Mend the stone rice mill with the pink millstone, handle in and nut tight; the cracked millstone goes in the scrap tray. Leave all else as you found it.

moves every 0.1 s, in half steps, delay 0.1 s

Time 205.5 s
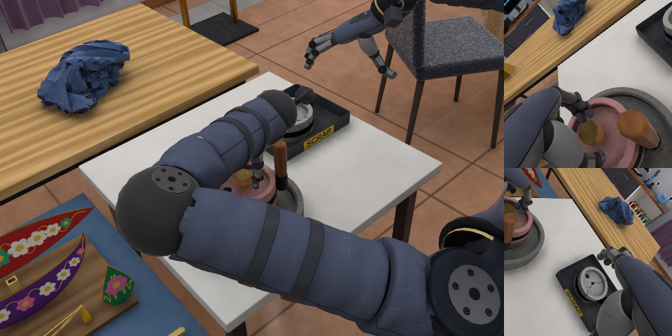C541 R536634473500600500407500538096t515464607i521629607m504630608r487631604l469625584e633610484 L481661433500600500574500433048t515485624i524422625m507422625r490460566l479461559e467594343

hold
L499500498500500500500
L500500500t500496500i500503500m500503500
Lt500495500i500505500m500505500
Lt500495500i500505500
Lt500496500i500505500m500505500
Lt500496500i500505500m500505500
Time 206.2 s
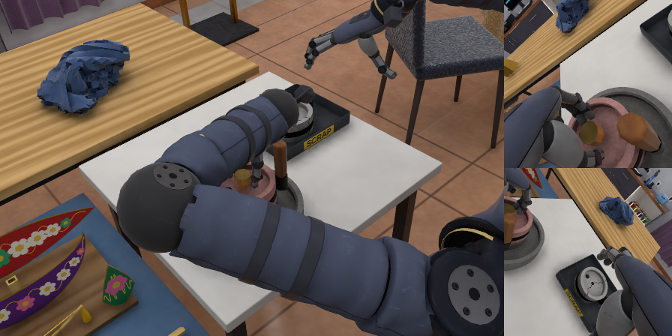C541 R536634473500600500407500538096t515464607i521629607m504630608r487631604l469625584e633610484 L481661433500600500575500434039t515480624i524426625m506426625r490460566l479461559e467594344

Lt500496500i500505500m500505500
Lt500496500i500505500m500505500
Lt500496500i500505500m500505500
Lt500499500i500501500m500501500
Lt501483496i499508498m499508497r500500499l500500499
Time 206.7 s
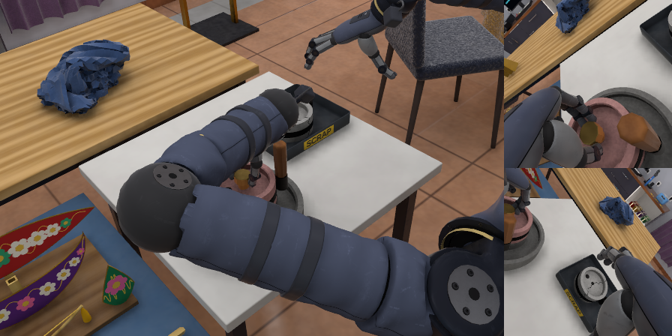C541 R536634473500600500407500538096t515464607i521629607m504630608r487631604l469625584e633610484 L481661433500600500575500434029t515476625i524432626m506432626r490460566l479461559e467594344

Lt504465486i498517494m499516492r500500497l500500497
Lt506453476i497524490m499523488l501500497
Lt506455477r500500497
Lt506455476i496525490m499524489r500500497l501499497
L500500500500510500500t505455476
L501500502500522500500r500500497l500500498
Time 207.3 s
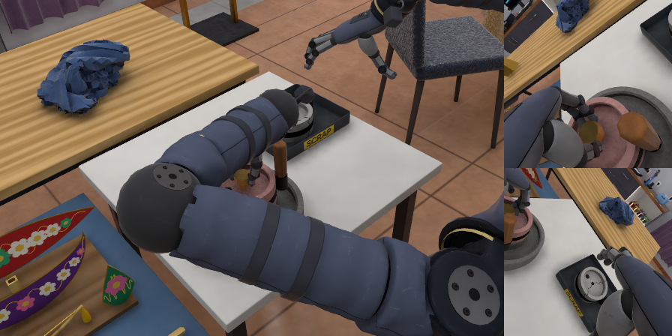C541 R536634473500600500407500538096t515464607i521629607m504630608r487631604l469625584e633610484 L481661433500600500575500433024t516472624i527435625m506433625r490460561l479461555e467594344

L498500501500528500500r500500497l500500498e495504477
L498500501500530500500
L501500502500528500500
L501500502500528500500r499499498l500499499
L501500502500520500500
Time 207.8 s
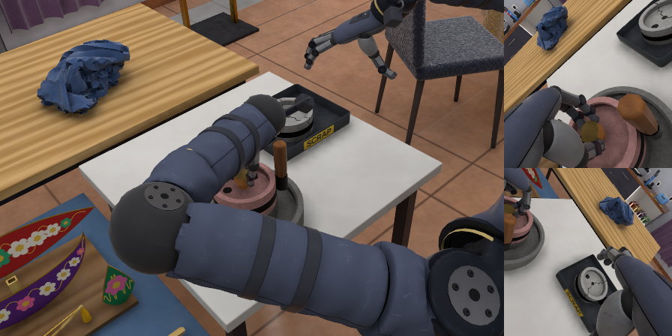C541 R536634472500600500407500538096t515464607i521629607m504630608r487631604l469625584e633610484 L481661432500600500556500417022t521473624i528435625m505435624r491460558l479460553e465596339

L504500502
Lt497455476i492524490m500520490r500498499l500499499
hold
hold
L500500500500512500500
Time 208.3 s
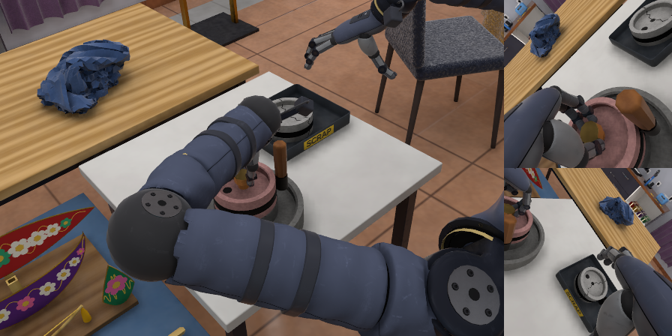C541 R536634473500600500407500538096t515464607i521629607m504630608r487631604l469625584e633610484 L481661433500600500551500414023t520473624i525435625m503436625r490458556l478459551e465597337

L500500500500522500500
L500500500500528500500t497455476m502521489r500499499
L501500502500528500500
L501500502500518500500
Lt494455476
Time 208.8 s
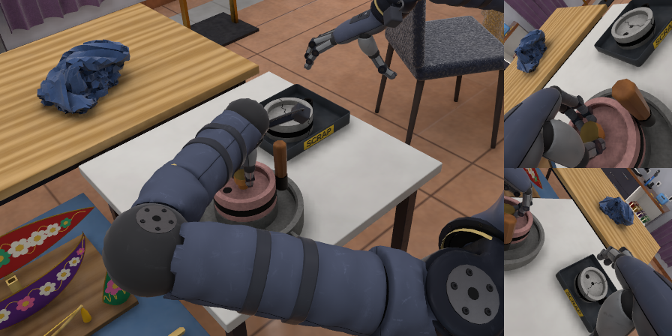C541 R536634472500600500407500538096t515464607i521629607m504630608r487631604l469625584e633610484 L481661433500600500534500406022t522472624i524434625m503436624r490457556l478459551e464599334

hold
L501500502500502500500
Lt493455476
L501500502500504500500
L501500502500512500500t491455476
L500500500500522500500e501502490
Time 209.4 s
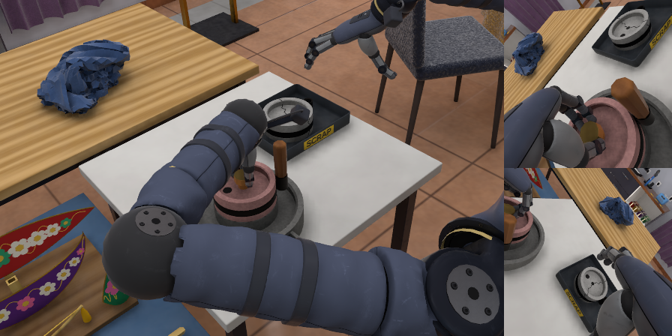C541 R536634472500600500407500538096t515464607i521629607m504630608r487631604l469625584e633610484 L481661433500600500531500405022t521472624i524434625m503436624r490457556l478459551e464599334

L502500499500528500500
L503500501500530500500
L503500501500522500500
L500500500
hold
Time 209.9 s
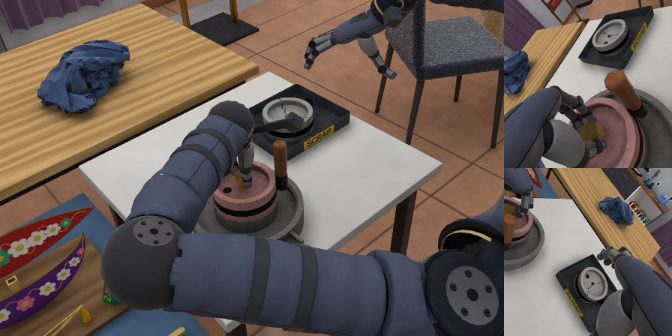C541 R536634472500600500407500538096t515464607i521629607m504630608r487631604l469625584e633611484 L481661433500600500513500401021t524471624i523434625m502437624r490457556l478459551e464601332

hold
L500498500500500500500t491463482i497521492m503518491
L500498500500498500500t494485496i499508498m502507498
Lt500501500i500499500m500499500
Lt499502500i500498500m499498500
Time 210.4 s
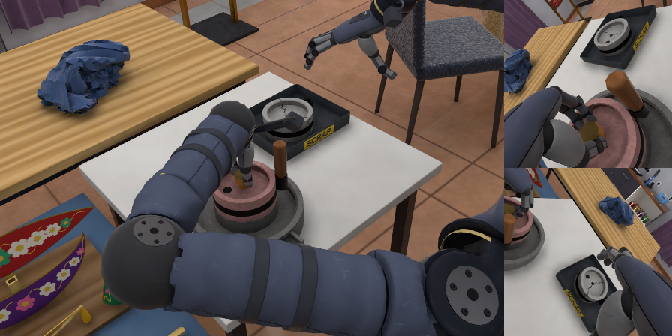C541 R536634473500600500407500538096t515464607i521629607m504630608r487631604l469625584e633611484 L481661433500600500515500401022t525472624i524434625m503436625r490457556l478459551e464601332

Lt499502500i500497500m499497500
Lt499503500i500496500m499497500
Lt495512500i500490500m501488500r500501502l501502502
Lt493513500i500490500m503487500r500502506l500502505
Lt493509500i500494500m503491500r500501505l500502505
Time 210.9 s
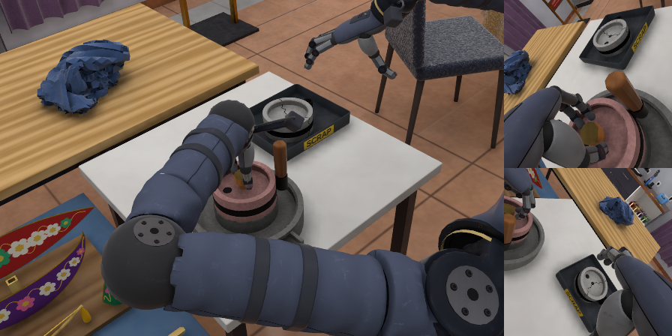C541 R536634473500600500407500538096t515464607i521629607m504630608r487631604l469625584e633611484 L481661433500600500514500401040t522481624i524425625m502427625r490458557l479460552e464601332

Lt496502500i500498500m503497500r500501503
L500498500t498500500r500502503
L502486499t499499500r500502503l501500502
L502470499m501500500r500501503
L500454500500502500500t499500500
